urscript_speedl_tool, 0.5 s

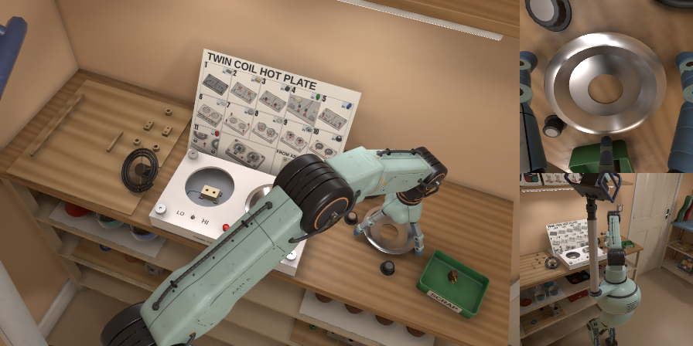R 384 1007 587, 1 100 1, 99 -1 17, 142, tips 0 -89 143, 77 45 143, -77 45 143. Base. Camera 1030, 4 80 60, 100 -5 0

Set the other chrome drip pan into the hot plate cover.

speedl(in_tool([0.000, 0.000, 0.000, 0.00, 0.00, 0.00]), a=5)
rq_move(33)
set_thumb([0.000, 0.015, 0.005])
set_index([-0.033, -0.019, 0.008])
set_middle([0.032, -0.018, 0.008])
set_base([0.000, 0.000, 0.000])
